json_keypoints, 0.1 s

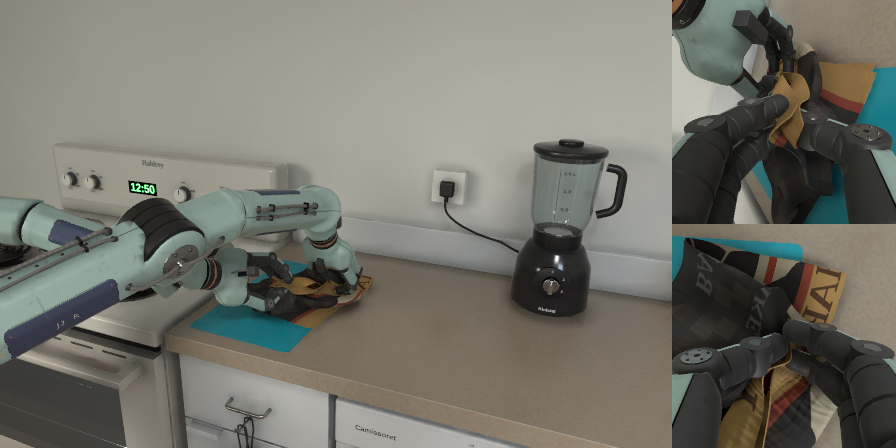R 921 -440 37, 57 5 -82, 1 -100 -5, 0, tips 0 -8 171, 15 8 174, -15 11 175. L 777 -367 86, 85 -36 -39, -50 -30 -81, 0, tips 0 11 176, 15 -4 177, -15 -6 178. Camera -138 -862 569, 88 35 -32, 38 -93 1
{"right": {"points": [853.0, -445.5, 135.8, 920.7, -429.8, 37.5, 920.8, -449.8, 36.4], "thumb": [0.0, -7.7, 171.2], "index": [15.2, 8.1, 174.1], "middle": [-15.2, 11.0, 174.5]}, "left": {"points": [675.2, -323.8, 132.8, 772.2, -369.6, 78.1, 782.2, -363.6, 94.4], "thumb": [0.0, 10.7, 176.2], "index": [15.2, -4.4, 176.9], "middle": [-15.2, -6.0, 178.2]}}

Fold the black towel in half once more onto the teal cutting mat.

{"right": {"points": [853.5, -445.0, 136.2, 921.8, -432.3, 37.9, 921.9, -452.3, 37.4], "thumb": [0.0, 4.3, 166.2], "index": [15.2, -0.7, 170.9], "middle": [-15.2, -0.7, 170.6]}, "left": {"points": [675.6, -323.6, 132.6, 772.7, -369.3, 77.8, 782.6, -363.3, 94.1], "thumb": [0.0, -12.5, 163.5], "index": [15.2, 10.3, 169.2], "middle": [-15.2, 13.7, 168.2]}}
